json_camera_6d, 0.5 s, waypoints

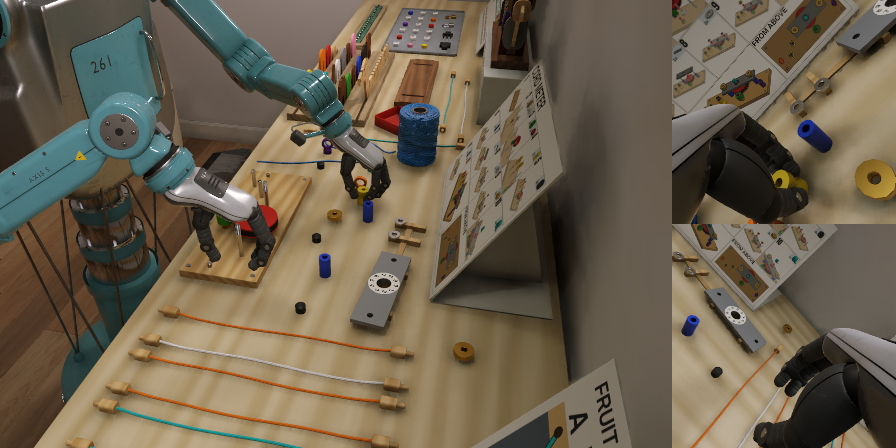R -138 41 761, 0 81 59, 99 7 -10, 41, tips 15 19 124, 21 75 125, 4 75 125. L 54 -58 1121, 1 80 59, -95 -18 26, 15, tips 15 -30 124, 21 -56 125, 4 -63 125. Base. Camera 643, -1 -81 -59
{"right": {"position": [-0.138, 0.041, 0.761], "rotation": [0.118, -0.585, 0.802, 0.993, 0.066, -0.098], "gripper": 0.041, "thumb": [0.015, 0.019, 0.124], "index": [0.021, 0.075, 0.125], "middle": [0.004, 0.075, 0.125]}, "left": {"position": [0.054, -0.058, 1.121], "rotation": [-0.318, 0.565, -0.762, -0.948, -0.185, 0.259], "gripper": 0.015, "thumb": [0.015, -0.030, 0.124], "index": [0.021, -0.056, 0.125], "middle": [0.004, -0.063, 0.125]}, "base": [0.000, 0.000, 0.000]}

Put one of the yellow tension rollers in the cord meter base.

{"right": {"position": [-0.138, 0.041, 0.761], "rotation": [0.118, -0.585, 0.802, 0.993, 0.066, -0.098], "gripper": 0.041, "thumb": [0.015, 0.019, 0.124], "index": [0.021, 0.075, 0.125], "middle": [0.005, 0.075, 0.125]}, "left": {"position": [0.051, -0.102, 1.091], "rotation": [-0.318, 0.564, -0.762, -0.948, -0.185, 0.259], "gripper": 0.000, "thumb": [0.016, -0.038, 0.122], "index": [0.021, -0.052, 0.123], "middle": [0.005, -0.060, 0.124]}, "base": [0.000, 0.000, 0.000]}
